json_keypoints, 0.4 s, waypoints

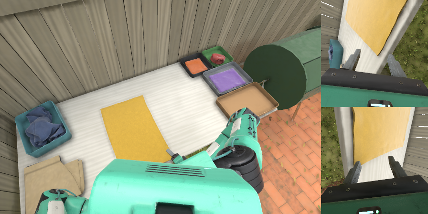R 308 -199 66, 80 11 -59, 56 21 80, 68. L 263 71 62, 84 -2 -54, -53 -21 -82, 68. Base. Camera 79 4 1067, 47 -25 -85, -44 -90 2
{"right": {"points": [211.9, -211.9, 136.1, 283.6, -208.5, 30.4, 332.8, -190.1, 101.0]}, "left": {"points": [162.3, 73.0, 126.8, 240.0, 61.5, 26.0, 286.6, 79.7, 97.9]}, "base": [0.0, 0.0, 0.000]}

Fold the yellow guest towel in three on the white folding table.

{"right": {"points": [139.7, -221.1, 102.6, 230.2, -213.2, 14.2, 265.3, -210.9, 88.2]}, "left": {"points": [136.0, 92.3, 100.8, 227.2, 83.7, 13.3, 261.8, 86.0, 87.1]}, "base": [0.0, 0.1, 0.000]}
